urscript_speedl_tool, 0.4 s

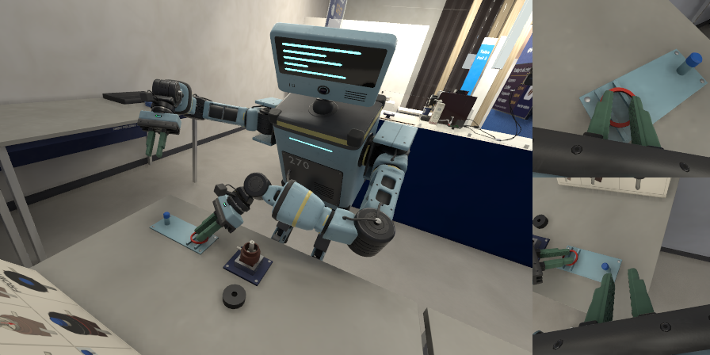R -297 289 663, 3 74 -67, -100 1 -4, 19. L -125 458 526, -70 66 -28, -36 0 93, 22. Base. Camera 486, 6 44 89, 99 -13 0

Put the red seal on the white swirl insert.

speedl(in_tool([0.000, 0.000, 0.000, 0.00, 0.00, 0.00]), a=5) # right
rq_move(212) # right
speedl(in_tool([0.036, -0.021, -0.057, 0.00, -0.04, 0.01]), a=5) # left
rq_move(199) # left
set_base([0.000, 0.000, 0.000])
